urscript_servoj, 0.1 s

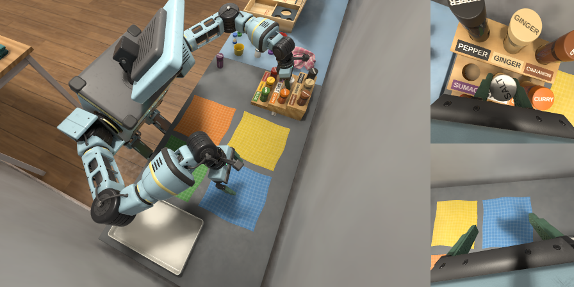R joints 136 32 -80 94 80 -86 47, 618 -122 223, 48 13 -87, 26 -97 0, 110. L joints -34 118 66 84 90 -69 31, 622 474 101, 37 6 -93, 17 -98 0, 41. Torso joints 326. Base. Camera 692 -337 927, -25 37 -89, 87 49 -4
servoj([2.3696, 0.5564, -1.3956, 1.6403, 1.4033, -1.4989, 0.8274]) # right
rq_move(0) # right
servoj([-0.6020, 2.0515, 1.1598, 1.4652, 1.5665, -1.2092, 0.5486]) # left
rq_move(160) # left
set_torso([0.326])
set_base([0.000, 0.000, 0.0000])

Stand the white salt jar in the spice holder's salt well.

servoj([-0.6059, 2.0485, 1.1566, 1.4673, 1.5639, -1.2025, 0.5493]) # left
rq_move(183) # left
set_base([0.000, 0.000, -0.0001])
